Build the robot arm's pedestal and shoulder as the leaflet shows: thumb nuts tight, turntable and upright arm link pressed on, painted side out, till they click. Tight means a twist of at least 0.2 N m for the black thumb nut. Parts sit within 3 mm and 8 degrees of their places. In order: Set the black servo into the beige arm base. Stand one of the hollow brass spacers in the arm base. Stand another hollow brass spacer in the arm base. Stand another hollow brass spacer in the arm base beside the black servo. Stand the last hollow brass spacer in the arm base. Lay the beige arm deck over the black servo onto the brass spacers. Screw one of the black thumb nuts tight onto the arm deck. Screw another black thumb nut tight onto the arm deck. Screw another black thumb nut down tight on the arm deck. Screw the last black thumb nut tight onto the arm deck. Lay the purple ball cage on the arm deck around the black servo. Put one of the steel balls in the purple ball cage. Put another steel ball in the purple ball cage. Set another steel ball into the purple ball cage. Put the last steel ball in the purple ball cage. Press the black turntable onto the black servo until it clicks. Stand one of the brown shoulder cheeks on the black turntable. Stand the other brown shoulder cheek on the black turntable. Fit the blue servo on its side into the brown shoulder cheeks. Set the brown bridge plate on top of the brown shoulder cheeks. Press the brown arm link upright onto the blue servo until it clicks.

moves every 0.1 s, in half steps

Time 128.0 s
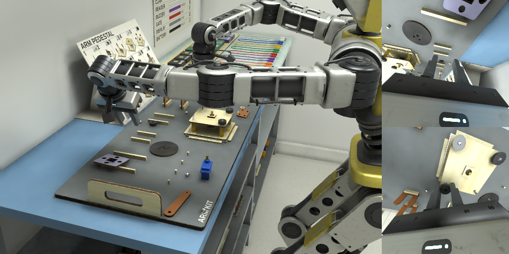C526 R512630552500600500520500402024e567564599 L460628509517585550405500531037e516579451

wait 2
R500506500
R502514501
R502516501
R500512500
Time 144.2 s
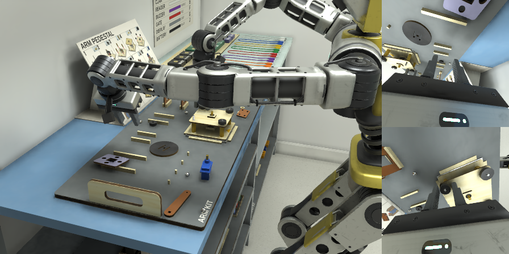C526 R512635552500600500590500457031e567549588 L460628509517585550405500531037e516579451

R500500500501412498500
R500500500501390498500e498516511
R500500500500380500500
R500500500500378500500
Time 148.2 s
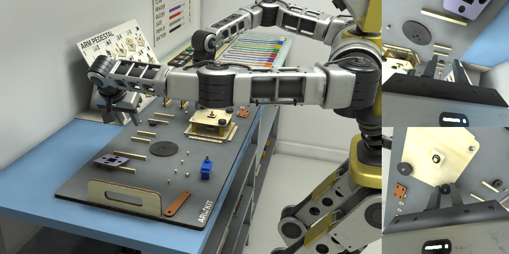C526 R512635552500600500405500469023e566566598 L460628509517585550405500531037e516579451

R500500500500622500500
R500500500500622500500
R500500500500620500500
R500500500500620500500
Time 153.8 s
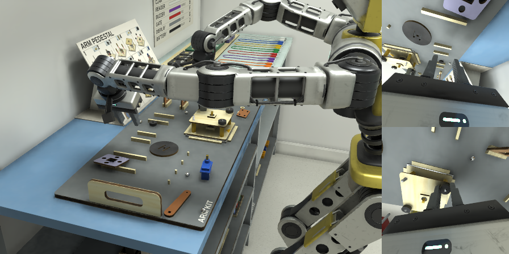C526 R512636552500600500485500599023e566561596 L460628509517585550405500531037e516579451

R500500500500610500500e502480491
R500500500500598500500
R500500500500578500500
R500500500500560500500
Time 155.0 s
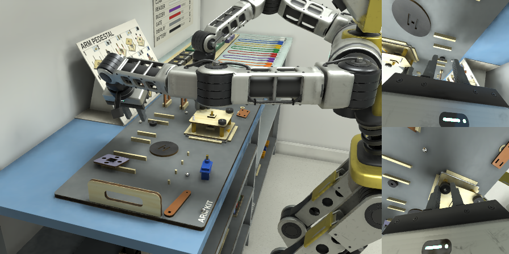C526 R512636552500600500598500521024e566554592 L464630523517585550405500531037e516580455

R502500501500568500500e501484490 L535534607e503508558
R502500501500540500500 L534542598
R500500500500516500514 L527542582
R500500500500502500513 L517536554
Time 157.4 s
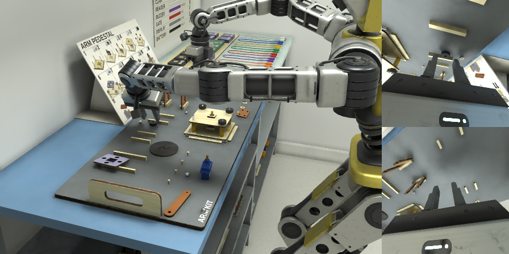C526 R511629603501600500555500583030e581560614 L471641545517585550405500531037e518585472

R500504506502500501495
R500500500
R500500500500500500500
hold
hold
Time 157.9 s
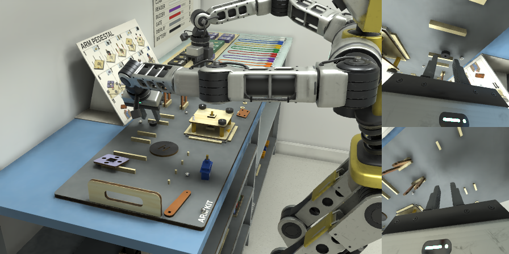C526 R511629604500600500555500583025e581560614 L471641545517585550405500531037e518585472

hold
L502512507
L505524512
R500500500 L507530517
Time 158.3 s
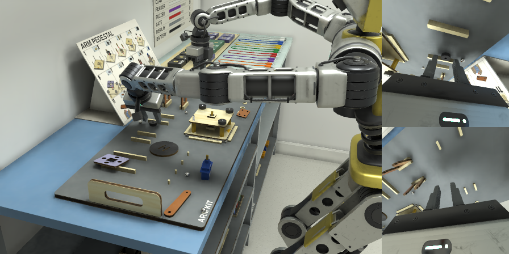C526 R511629604500600500555500583025e581560614 L472644546517585550405500532037e518586473

L505526515
L504516511
L500506503500498500474
hold
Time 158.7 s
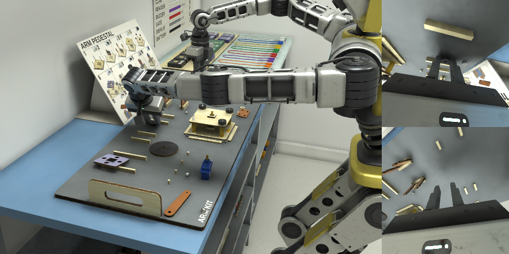C526 R511629604500600500555500583025e581560614 L473647548516585550405500531024e519588476

L498500499500500500500
L500500500
L502498501
L503486500
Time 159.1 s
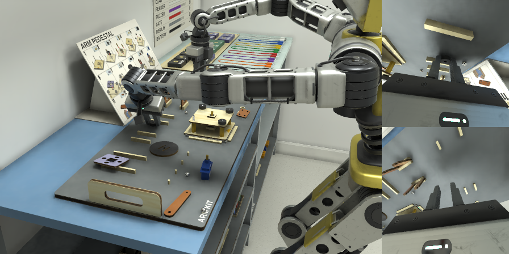C526 R511629604500600500555500583025e581560614 L473647548517585550405500531023e519588476

L503472497497496500500
L509462492493480499500
L519456487489464498500
L531456482486446498500
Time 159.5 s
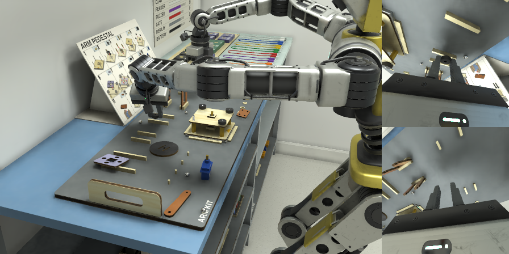C526 R511629604500600500555500583025e581560614 L475640547510587548402501518023e516581467

L540460479484434500500
L545466475487428500500
L546470474492426501500e514408472
Re498492496 L549474474496428502500
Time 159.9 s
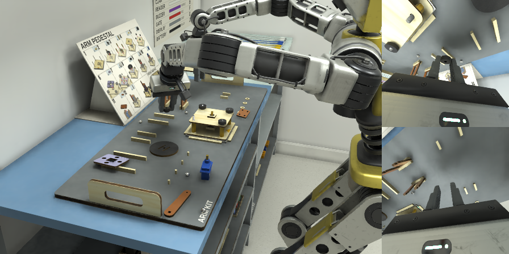C526 R511629604500600500555500583025e581560614 L484631541483591538408499461023e517563456

L549478474497430503500
L549484474502430504500
L549488474505430507500e513466503
L549490474506432508500e501496498
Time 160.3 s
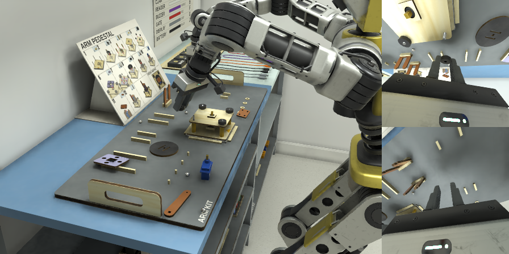C526 R511629604500600500555500583025e581559614 L495628536463589526438497422023e522549456

L543492474511434509500e501498508
L540498479512446510500
L532504485509466508500
L522508490503482503500
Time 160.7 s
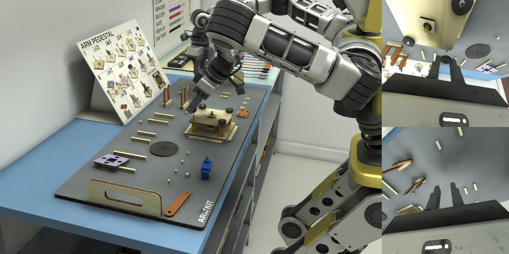C526 R511629604500600500555500583025e581559614 L502628532450585519465500406023e522548458

L510506495
L504502498500498500500
hold
hold
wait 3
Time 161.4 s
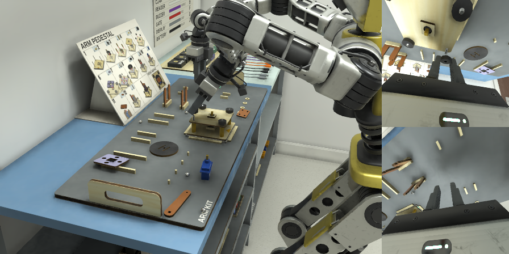C526 R511629604500600500555500583025e581559614 L504628531449585517468500405023e522548458

L499508502
L499516502498500499500
L499518502
L499512502
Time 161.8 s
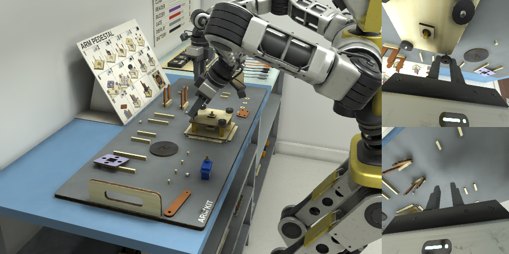C526 R511629604500600500555500583025e581559614 L503631531450585516469500405023e522550459

L500508500
hold
hold
hold
L502508501
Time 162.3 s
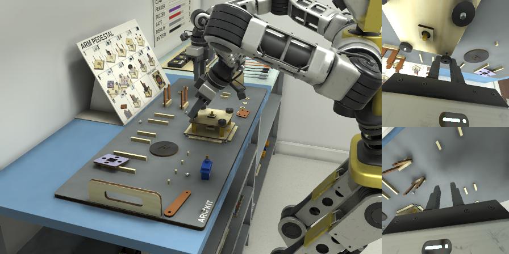C526 R511629604500600500555500583025e581559614 L503632531450585516468500405023e521550460

L502514501
L500512500
L500504500500500500515
L500504500500500500507
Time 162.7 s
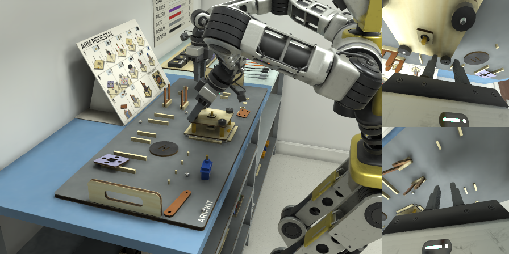C526 R511629604500600500555500583025e581559614 L504634531450585516469500405039e521551460

hold
L500500500500500494500
L501500498496500486500
L501502498491500477500
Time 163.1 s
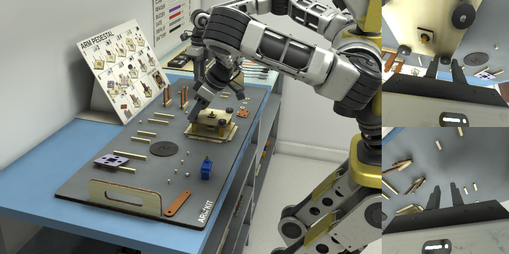C526 R511629604500600500555500583025e581559614 L504634531456588515469500405030e521552460

L503504500488500468500
L503504500487500463500
L504502498489500461500
L506500500489500461500
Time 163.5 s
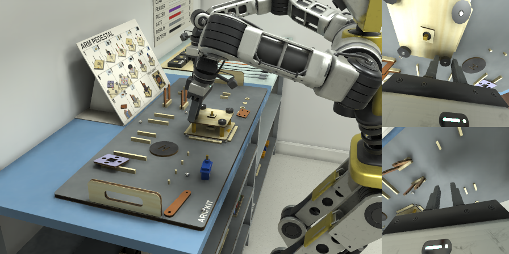C526 R511629604500600500555500583025e581559614 L504635531478597507469500405030e520555460

L506500500489500464500
L503502500491500471500
L501502498494500482500
L501500498497500492500
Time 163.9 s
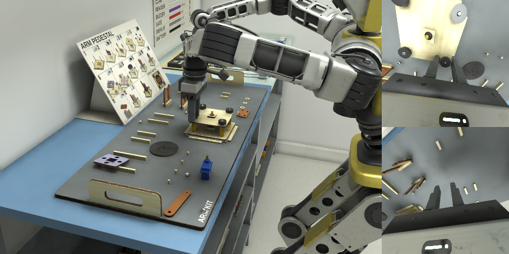C526 R511629604500600500555500583025e581559614 L505635531500600500469500405030e518560462

hold
hold
hold
L500500500500472500500e503490505
L500500500500440500500
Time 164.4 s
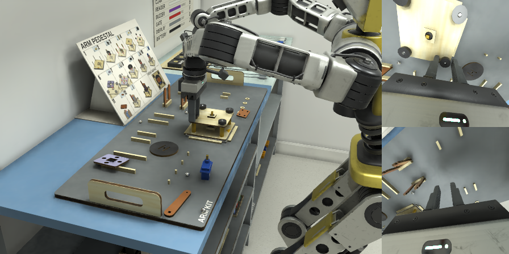C526 R511629604500600500555500583025e581559614 L505635531500600500471500404030e519559463

L500500500500410500500
L500500500500392500500
L500500500500384500500
L500500500500384500500
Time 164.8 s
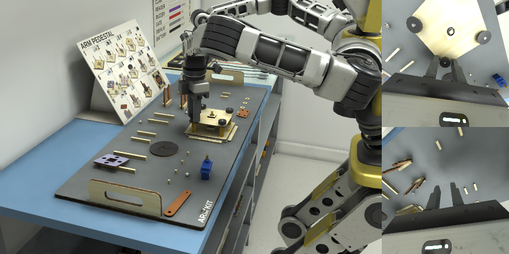C526 R511629604500600500555500583025e581559614 L505635531500600500548500412030e520556464

L500500500500382500500e509476513
L500500500500386500500
L499498502500402500500
L500500500500428500483
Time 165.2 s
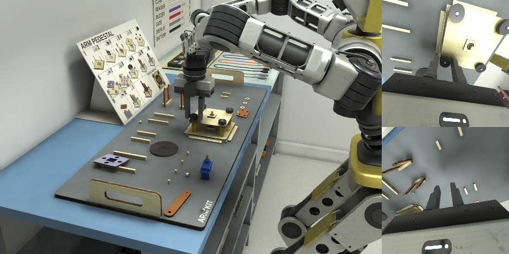C526 R511629604500600500555500583025e581559614 L505635531500600500596500474030e521552466

L500500500500486500500
L500500500500544500500
L500500500500588500500
L500500500500612500500
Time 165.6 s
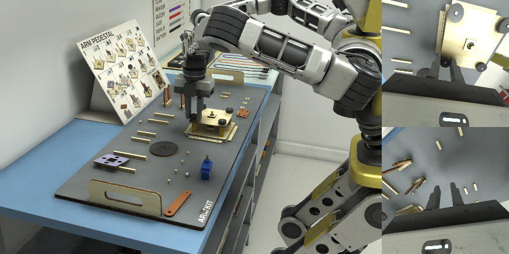C526 R511629604500600500555500583025e581559614 L505635531500600500589500455024e521553466

L500500500500620500500
L500500500500622500500
L500500500500622500500
L500500500500622500500
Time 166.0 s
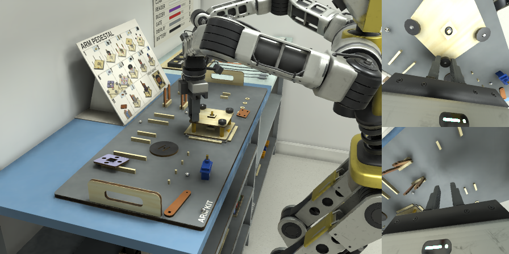C526 R511629604500600500555500583025e581559614 L505635531500600500532500405024e519558464

L500500500500622500500e495514496
L500500500500622500500
L500500500500620500500
L500500500500620500500
